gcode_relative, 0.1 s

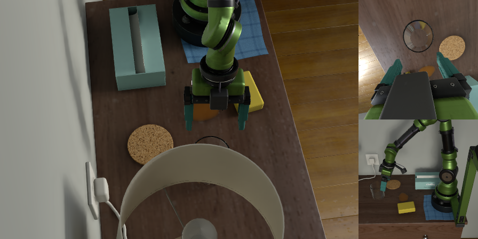R 349 -44 117, 26 -3 -97, -13 -99 0, 94. Camera 845 -190 1060, -47 7 -88, 14 99 1

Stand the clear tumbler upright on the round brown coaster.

G91 G1 X0.2 Y-2.1 Z-0.1
